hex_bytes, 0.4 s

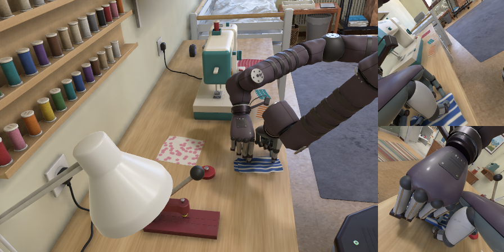R 142 659 789, 0 100 -8, -5 -8 -100, 1, tips 16 29 138, 16 54 138, 7 35 76, -9 32 66, -22 32 60. L 225 659 787, 0 100 0, -4 0 -100, 1, tips 16 -28 138, 16 -54 138, 7 -35 76, -9 -32 66, -22 -32 60. Camera 674, -5 55 84, 100 8 0

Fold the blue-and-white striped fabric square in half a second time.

7FB80E802800800800FFF8018288017FE7D08048027FF7AD8008157BE8008147C37FE817801800800800FFF7FB7EA80580281D8047F58037F58007FB7FE800801803
